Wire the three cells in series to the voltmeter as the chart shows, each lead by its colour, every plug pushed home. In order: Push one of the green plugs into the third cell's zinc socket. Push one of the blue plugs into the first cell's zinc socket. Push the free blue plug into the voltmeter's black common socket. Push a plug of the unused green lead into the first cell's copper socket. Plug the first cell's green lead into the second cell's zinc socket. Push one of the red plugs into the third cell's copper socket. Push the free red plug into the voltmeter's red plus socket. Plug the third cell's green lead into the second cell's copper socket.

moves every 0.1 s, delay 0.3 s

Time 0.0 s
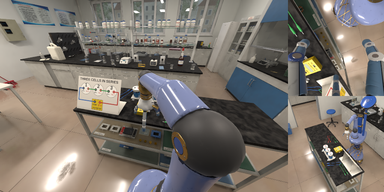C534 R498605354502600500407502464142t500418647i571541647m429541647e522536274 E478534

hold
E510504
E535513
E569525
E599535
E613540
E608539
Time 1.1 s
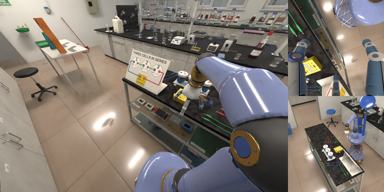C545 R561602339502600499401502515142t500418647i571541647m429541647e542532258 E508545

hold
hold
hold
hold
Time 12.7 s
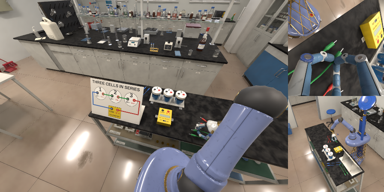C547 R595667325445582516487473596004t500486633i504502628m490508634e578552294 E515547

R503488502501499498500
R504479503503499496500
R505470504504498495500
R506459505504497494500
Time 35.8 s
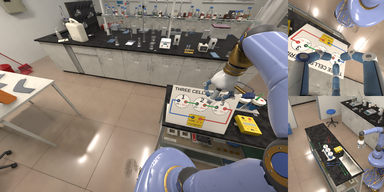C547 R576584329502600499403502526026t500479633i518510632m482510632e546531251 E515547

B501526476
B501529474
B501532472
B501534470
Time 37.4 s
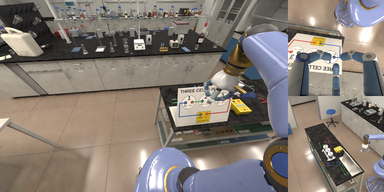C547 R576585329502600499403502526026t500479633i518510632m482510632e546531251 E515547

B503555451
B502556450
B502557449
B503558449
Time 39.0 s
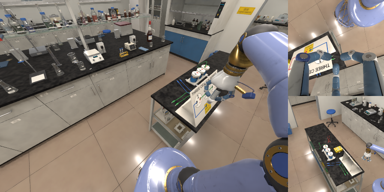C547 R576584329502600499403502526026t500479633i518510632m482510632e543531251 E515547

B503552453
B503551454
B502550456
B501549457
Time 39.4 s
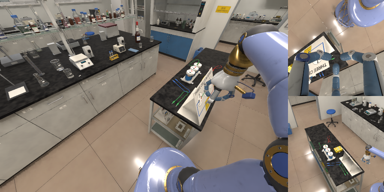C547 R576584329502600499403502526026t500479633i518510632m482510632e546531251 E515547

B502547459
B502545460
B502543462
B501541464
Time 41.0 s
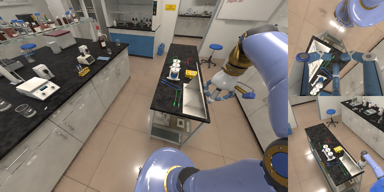C547 R576584329502600499403502526026t500479633i518510632m482510632e546531251 E515547

B500508492
B500506495
hold
hold
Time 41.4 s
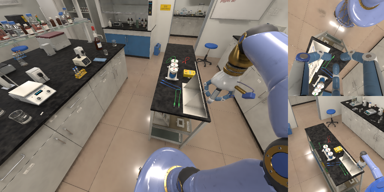C547 R576584329502600499403502526026t500479633i518510632m482510632e546531251 E515547

hold
hold
hold
B500501499
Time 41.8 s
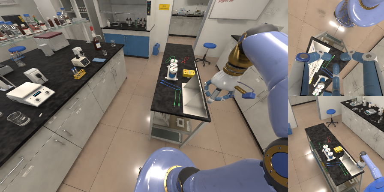C547 R576584329502600499403502526026t500479633i518510632m482510632e546531251 E515547

B500503498
B500505495
B500508492
B500511490
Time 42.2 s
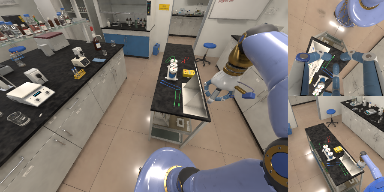C547 R576585329502600499403502526026t500479633i518510632m482510632e546531251 E515547

B500514488
B500517485
B500520482
B500523479
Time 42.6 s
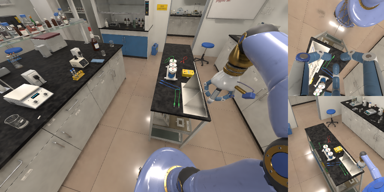C547 R576585329502600499403502526026t500479633i518510632m482510632e545531251 E515547

B500526477
B500528475
B501530472
B501533470
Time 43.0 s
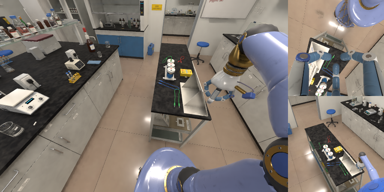C547 R576584329502600499403502526026t500479633i518510632m482510632e546531251 E515547

B501536468
B501538466
B501540464
B501542462
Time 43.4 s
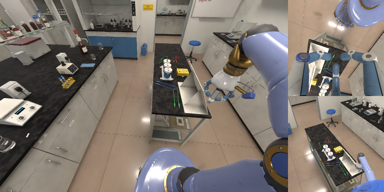C547 R576584329502600499403502526026t500479633i518510632m482510632e544531251 E515547

B501544460
B501546458
B501548457
B501549455
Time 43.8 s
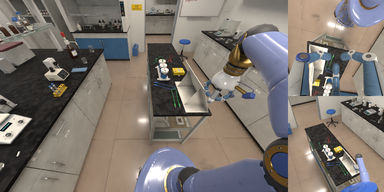C547 R576584329502600499403502526026t500479633i518510632m482510632e546531251 E515547

B502551454
B502552453
B502554452
B502554451
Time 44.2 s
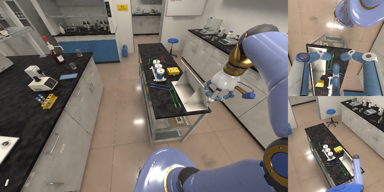C547 R576584329502600499403502526026t500479633i518510632m482510632e544531251 E515547

B502556449
B502556449
B502557449
B502557448
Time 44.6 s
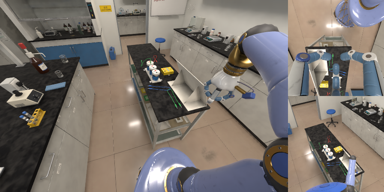C547 R576584329502600499403502526026t500479633i518510632m482510632e543531252 E515547

B502558447
B502558447
B502559448
B502558448
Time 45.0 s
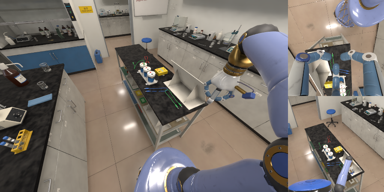C547 R576584329502600499403502526026t500479633i518510632m482510632e543531251 E515547

B502558448
B502557448
B502557448
B502556449
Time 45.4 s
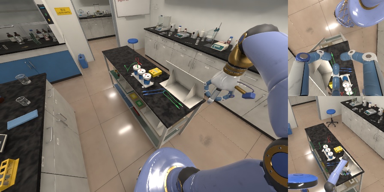C547 R576584329502600499403502526026t500479633i518510632m482510632e546531251 E515547

B502556450
B502554451
B502553452
B502552453
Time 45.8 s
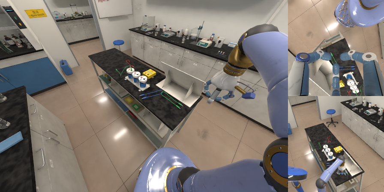C547 R576584329502600499403502526026t500479633i518510632m482510632e546531251 E515547

B502551454
B501549456
B501547458
B501546459
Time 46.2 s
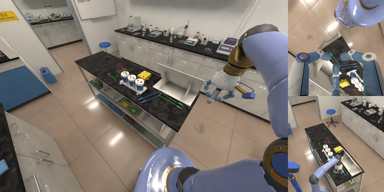C547 R576584329502600499403502526026t500479633i518510632m482510632e546531251 E515547

B501544460
B501541462
B501539464
B501537467
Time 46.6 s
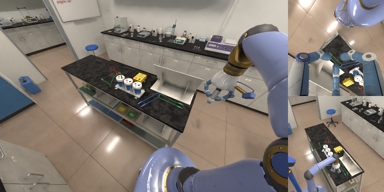C547 R576584329502600499403502526026t500479633i518510632m482510632e544531251 E515547

B501535469
B501533471
B500530472
B500527475
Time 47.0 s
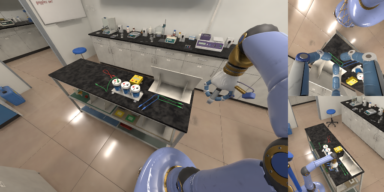C547 R576584329502600499403502526026t500479633i518510632m482510632e546531251 E515547

B500525478
B500523480
B500520482
B500516485
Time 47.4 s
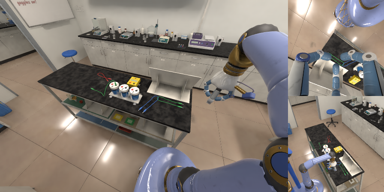C547 R576584329502600499403502526026t500479633i518510632m482510632e545531251 E515547

B500513488
B500511491
B500508493
B500505495
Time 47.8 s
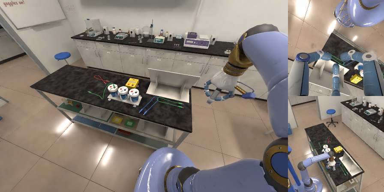C547 R576584329502600499403502526026t500479633i518510632m482510632e546531251 E515547

hold
B501504500
B502510500
B502518500
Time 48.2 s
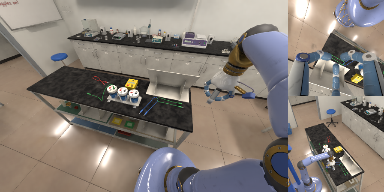C547 R576584329502600499403502526026t500479633i518510632m482510632e546531251 E515547

B503525500
B504532500
B505539500
B506544500
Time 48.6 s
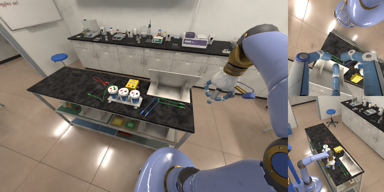C547 R576585329502600499403502526026t500479633i518510632m482510632e546531251 E515547

B506548500
B506553500
B507556500
B507558500
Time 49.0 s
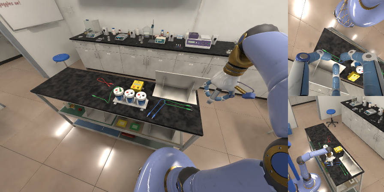C547 R576584329502600499403502526026t500479633i518510632m482510632e546531251 E515547

B507557500
B507557500
B507556500
B507554500
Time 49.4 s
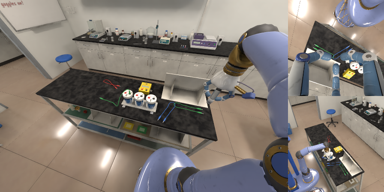C547 R576584329502600499403502526026t500479633i518510632m482510632e543531252 E515547

B507550500
B506545500
B505540500
B504534500
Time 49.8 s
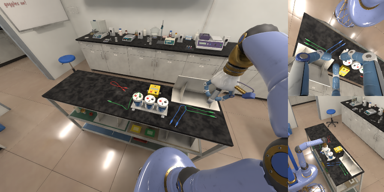C547 R576584329502600499403502526026t500479633i518510632m482510632e546531251 E515547

B503527500
B503520500
B502512500
hold
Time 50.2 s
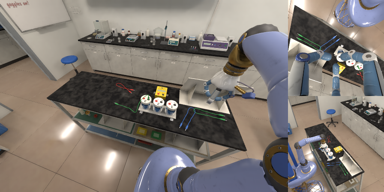C547 R576584329502600499403502526026t500479633i518510632m482510632e545531251 E515547

hold
hold
hold
R501505501499500501500
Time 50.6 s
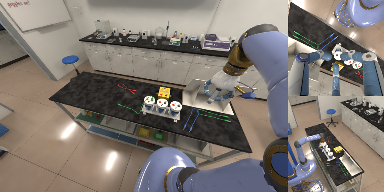C547 R576584329502600499403503526026t500479633i518510632m482510632e546531251 E515547

R503512501498499502500
R505520503496499503500
R506528505495498504500
R508539507493498505500
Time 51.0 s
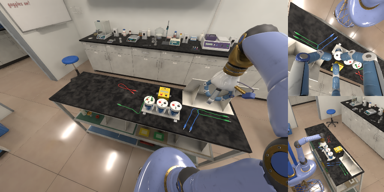C547 R576585329502600499403502526026t500479633i518510632m482510632e546531251 E515547

R510547507492498506500
R510552509491497507500
R511555509490497508500
R512556509490497508500
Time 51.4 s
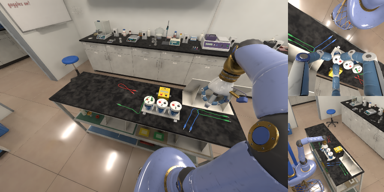C547 R578597330496599491403498524026t500479633i518510632m482510632e547531260 E515547

R512556509491498508500
R512556509491498508500
R511555508491497508500
R510554508492497508500
